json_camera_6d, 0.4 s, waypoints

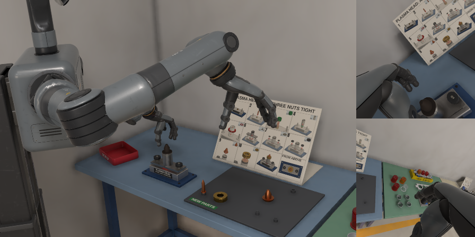R 172 8 1114, 6 93 36, 98 -12 13, 96, tips 17 -13 122, 29 106 123, 6 107 125, -18 107 121. L -48 84 1758, 6 93 35, -65 31 -70, 63, tips 17 -7 124, 27 -86 125, 6 -86 124, -13 -40 67. Camera 853, -7 -93 -35
{"right": {"position": [0.172, 0.008, 1.114], "rotation": [-0.164, -0.341, 0.926, 0.984, -0.118, 0.131], "gripper": 0.096, "thumb": [0.017, -0.013, 0.122], "index": [0.029, 0.106, 0.123], "middle": [0.006, 0.107, 0.125], "ring": [-0.018, 0.107, 0.121]}, "left": {"position": [-0.048, 0.084, 1.758], "rotation": [0.757, 0.186, -0.626, -0.650, 0.307, -0.695], "gripper": 0.063, "thumb": [0.017, -0.007, 0.124], "index": [0.027, -0.086, 0.125], "middle": [0.006, -0.086, 0.124], "ring": [-0.013, -0.040, 0.067]}}

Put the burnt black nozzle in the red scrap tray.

{"right": {"position": [0.172, 0.008, 1.114], "rotation": [-0.163, -0.341, 0.926, 0.984, -0.118, 0.130], "gripper": 0.096, "thumb": [0.017, -0.013, 0.122], "index": [0.029, 0.106, 0.124], "middle": [0.006, 0.107, 0.125], "ring": [-0.018, 0.107, 0.121]}, "left": {"position": [-0.046, 0.103, 1.766], "rotation": [0.758, 0.186, -0.625, -0.650, 0.307, -0.696], "gripper": 0.043, "thumb": [0.017, -0.018, 0.123], "index": [0.027, -0.078, 0.124], "middle": [0.006, -0.078, 0.124], "ring": [-0.013, -0.040, 0.067]}}
